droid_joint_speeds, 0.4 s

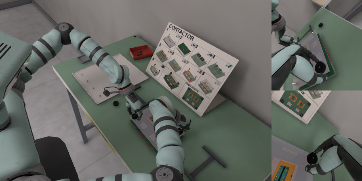R joints 97 51 -86 92 83 -88 113, 623 -149 920, 0 -1 -100, 96 -29 0, 23, tips 12 15 105, 13 64 106, 5 37 62. L joints 108 51 -99 102 115 -36 2, 503 16 916, 0 1 -100, -30 95 1, 22, tips 12 -15 104, 13 -63 105, 5 -36 62. Torso joints 198. Base. Camera 211 -488 1647, 36 61 -70, 86 -51 0

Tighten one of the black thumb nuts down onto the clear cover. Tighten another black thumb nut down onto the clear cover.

[-0.26, 0.26, 0.28, -0.02, 0.07, 1.00, -2.05, 0.72, 0.000, 0.000, 0.000, 0.000, 0.000, 0.000, 0.001, 0.001, 0.003, 0.38, -0.14, -0.36, 0.40, -1.67, -0.33, 3.23, 0.72, 0.000, 0.000, 0.000, 0.000, 0.000, 0.000, 0.000, 0.000, 0.000, 0.000, 0.000, 0.000, 0.000]
